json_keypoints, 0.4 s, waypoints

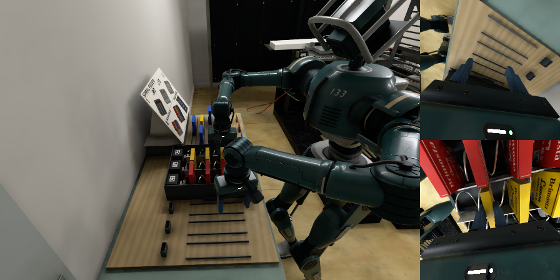R 452 -99 121, 1 1 -100, 98 -21 0, 17. L 497 186 148, 3 -6 -100, 100 4 2, 72. Base. Camera 640 605 678, -16 -82 -55, -97 22 -5
{"right": {"points": [451.5, -100.5, 241.5, 434.2, -95.4, 121.4, 470.4, -103.2, 121.5]}, "left": {"points": [493.3, 193.2, 268.0, 542.7, 188.1, 149.4, 450.4, 184.5, 147.1]}, "base": [0.0, 0.0, 0.000]}

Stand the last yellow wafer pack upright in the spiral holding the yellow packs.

{"right": {"points": [451.5, -100.8, 244.9, 429.2, -94.3, 124.9, 475.5, -104.3, 125.0]}, "left": {"points": [492.8, 195.2, 267.9, 542.5, 188.0, 149.6, 450.8, 184.7, 147.0]}, "base": [0.0, 0.1, 0.000]}
